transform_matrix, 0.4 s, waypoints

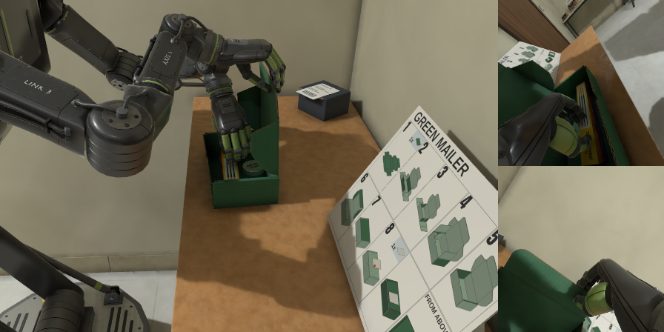R 589 -34 1060, 53 2 -85, 85 5 53, 0, tips 16 36 124, 21 50 125, 4 52 124, -13 51 122, -29 53 109. L 500 46 851, 9 1 -100, -25 97 -1, 31, tips 15 -24 124, 21 -70 125, 4 -70 125, -13 -71 122, -28 -73 110. Base. Camera 440 -937 1422, 10 85 -52, 99 -10 2
right matrix: -0.050 0.848 0.527 0.589 0.999 0.049 0.017 -0.034 -0.011 0.528 -0.849 1.060; gripper: 0.000; thumb: 0.016 0.036 0.124; index: 0.021 0.050 0.125; middle: 0.004 0.052 0.124; ring: -0.013 0.051 0.122; little: -0.029 0.053 0.109
left matrix: -0.964 -0.251 0.086 0.500 -0.251 0.968 0.011 0.046 -0.087 -0.011 -0.996 0.851; gripper: 0.031; thumb: 0.015 -0.024 0.124; index: 0.021 -0.070 0.125; middle: 0.004 -0.070 0.125; ring: -0.013 -0.071 0.122; little: -0.028 -0.073 0.110
base: 0.000 0.000 0.000

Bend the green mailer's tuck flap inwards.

right matrix: -0.041 0.554 0.832 0.557 0.999 0.024 0.033 -0.036 -0.002 0.832 -0.555 1.036; thumb: 0.017 0.055 0.117; index: 0.020 0.040 0.121; middle: 0.004 0.049 0.123; ring: -0.012 0.047 0.121; little: -0.027 0.052 0.109
left matrix: -0.964 -0.252 0.083 0.499 -0.251 0.968 0.021 0.047 -0.086 0.000 -0.996 0.843; gripper: 0.035; thumb: 0.016 -0.022 0.125; index: 0.021 -0.073 0.125
